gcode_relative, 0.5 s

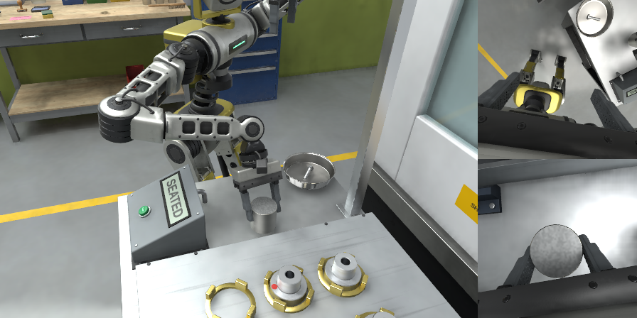R 400 -399 47, 35 -26 -90, -60 -80 0, 65. L 276 -49 396, 0 0 -100, 0 -100 0, 110. Camera 659 -1003 677, -39 71 -58, 88 48 0

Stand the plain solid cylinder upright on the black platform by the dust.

T1 G91 G1 X0.7 Y-0.6 Z-3.0 A0.0 B0.0 C0.0 S91.7
